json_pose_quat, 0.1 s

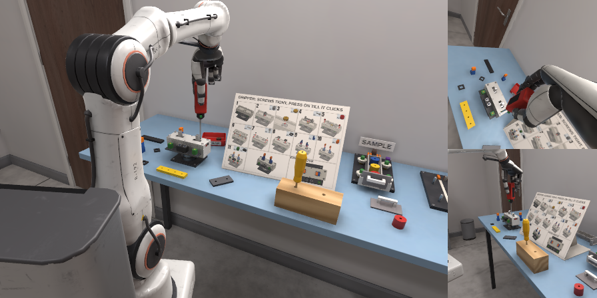R 599 -70 1102, 0 0 -100, 98 22 0, 35, tips 23 37 176, 34 93 178, 9 94 178, -15 61 79, -31 59 72. Base. Camera -353 -218 1391, 89 6 -46, 8 -100 2
{"arm": {"position": [0.599, -0.070, 1.102], "rotation": [0.001, -0.625, -0.781, 0.002], "gripper": 0.035, "thumb": [0.023, 0.037, 0.176], "index": [0.034, 0.093, 0.178], "middle": [0.009, 0.094, 0.178], "ring": [-0.015, 0.061, 0.079], "little": [-0.031, 0.059, 0.072]}, "base": [0.000, 0.000, 0.000]}

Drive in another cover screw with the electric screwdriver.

{"arm": {"position": [0.611, -0.044, 1.116], "rotation": [0.001, -0.665, -0.747, 0.002], "gripper": 0.021, "thumb": [0.025, 0.074, 0.163], "index": [0.031, 0.072, 0.171], "middle": [0.008, 0.079, 0.172]}}
